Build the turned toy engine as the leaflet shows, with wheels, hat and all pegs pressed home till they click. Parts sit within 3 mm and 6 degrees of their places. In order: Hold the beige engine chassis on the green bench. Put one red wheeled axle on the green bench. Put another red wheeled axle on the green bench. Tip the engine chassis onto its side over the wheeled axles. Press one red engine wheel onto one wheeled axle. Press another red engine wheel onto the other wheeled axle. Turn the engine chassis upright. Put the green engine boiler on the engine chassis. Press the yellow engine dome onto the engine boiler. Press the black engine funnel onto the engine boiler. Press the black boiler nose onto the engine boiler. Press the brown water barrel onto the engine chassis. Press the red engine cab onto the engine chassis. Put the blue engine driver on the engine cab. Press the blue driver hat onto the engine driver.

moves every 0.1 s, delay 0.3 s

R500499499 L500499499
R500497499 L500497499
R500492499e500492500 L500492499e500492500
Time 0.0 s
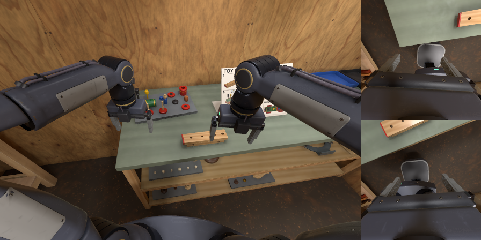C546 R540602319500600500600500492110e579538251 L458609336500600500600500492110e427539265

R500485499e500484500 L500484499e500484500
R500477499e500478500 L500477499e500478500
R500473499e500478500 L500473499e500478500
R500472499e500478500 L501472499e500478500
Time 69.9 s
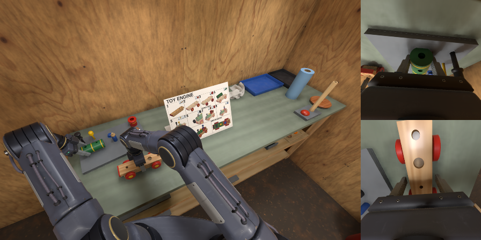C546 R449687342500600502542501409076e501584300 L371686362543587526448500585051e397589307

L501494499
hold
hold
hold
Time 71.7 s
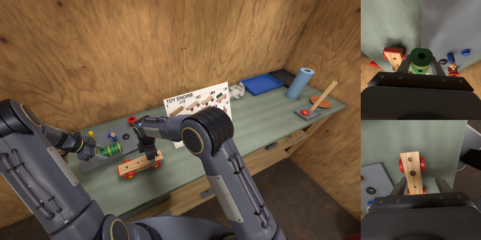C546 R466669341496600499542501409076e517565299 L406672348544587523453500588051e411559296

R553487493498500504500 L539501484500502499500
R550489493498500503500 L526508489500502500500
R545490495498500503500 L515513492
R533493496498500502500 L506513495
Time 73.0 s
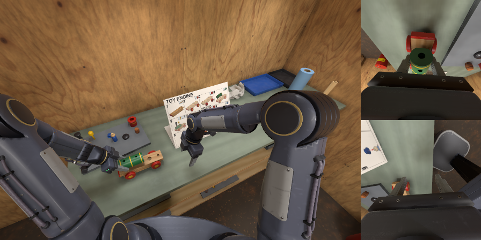C546 R508660337485598492543500410076e553550294 L433675335545587521458500591051e416553291

L499503498
L500505498
L500506499
L501506499499500500500
L501504499
hold
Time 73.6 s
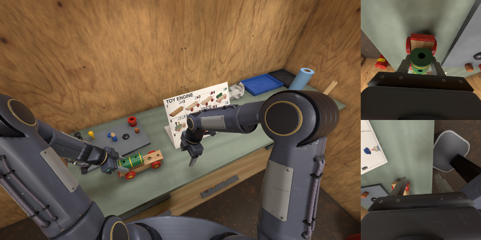C546 R508660337485598492543500410076e553551294 L433677335545587521458500591051e415555293

hold
hold
hold
hold
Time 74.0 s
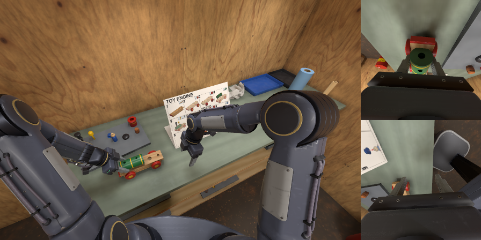C546 R508660337485598492543500410076e553551294 L433679335545587521458501591051e414555294

hold
hold
L500500499
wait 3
L501500499500500501518
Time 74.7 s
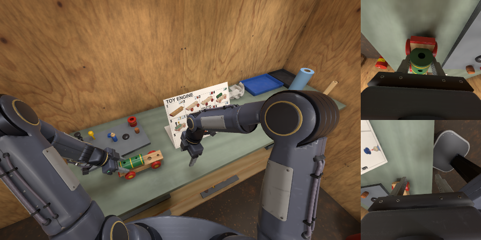C546 R508660337485598492543500410076e553551295 L433679335545587521458501591051e414556294

hold
hold
hold
L501500498500500500500
hold
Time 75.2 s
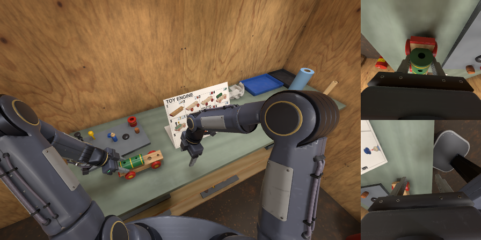C546 R508660337485598492543500410076e553551295 L433679335545587521458500591058e414556294

L500497499
L500492500
L500483500
L501473500
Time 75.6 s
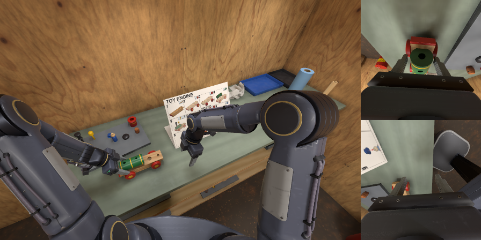C546 R508660337485598492543500410076e553551294 L433679335545587521458500591069e414556294

L499467501500501501500
L496468503500502502500
L489474508500504505473
L481483514499506508500
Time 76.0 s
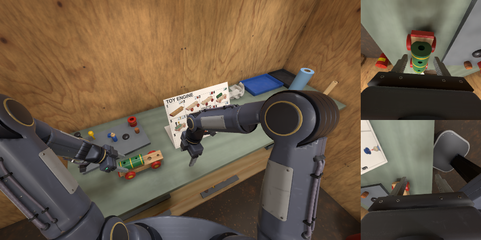C546 R508660337485598492543500410076e553551294 L432672335545587521458500591069e417552290

L473490520499509511500
L467496524499511513500
L464499527500512515500
L462500529500511515500
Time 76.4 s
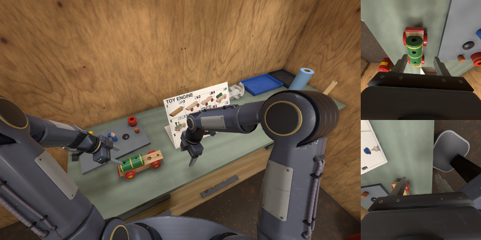C546 R507660337485598492543500410076e553551295 L426662340538591517464498593069e421547285

L463501530500511515500
L463502529499512515500
L463502529499512516500
L464500527500512516500
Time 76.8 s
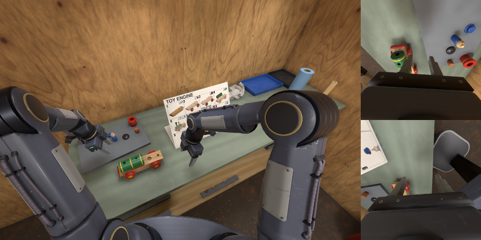C546 R508660337485599492543500410076e553551294 L411662352522597511481493598042e423550293

L464499528500512515500
L463500529500512515500
L461501529500512516500
L462500528500512516500
